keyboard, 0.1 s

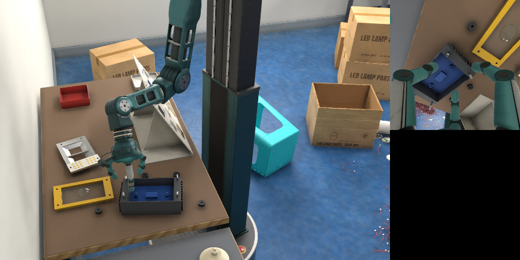R -218 999 1116, 0 100 0, -29 0 96, 76, tips 0 -47 153, 40 23 152, -40 23 152. Base. Camera 1117, 0 58 81, 100 0 0

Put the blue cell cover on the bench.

> d18 w3 e4
